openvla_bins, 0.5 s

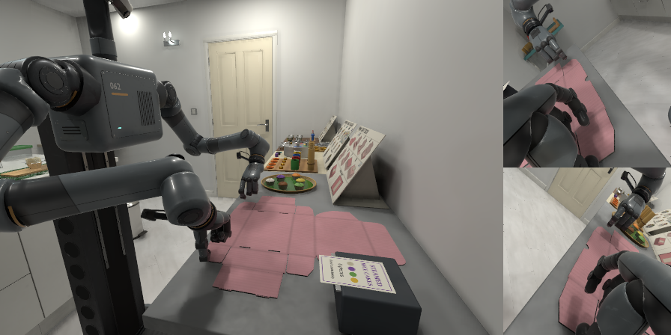R -96 201 567, 5 94 35, 24 -35 90, 23, tips 17 19 108, 26 73 109, 6 44 75, -13 40 67. L -12 116 885, 0 99 15, 25 -14 96, 22, tips 17 -20 108, 26 -73 109, 6 -44 75, -13 -40 67. Base. Camera 362, -2 -97 -25

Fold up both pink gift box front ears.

129 147 136 128 128 128 61 128 128 128 128 128 128 128 128 128 128 128 128 127 148 128 128 128 128 59 128 128 128 128 128 128 128 128 128 128 128 128 128 128 128
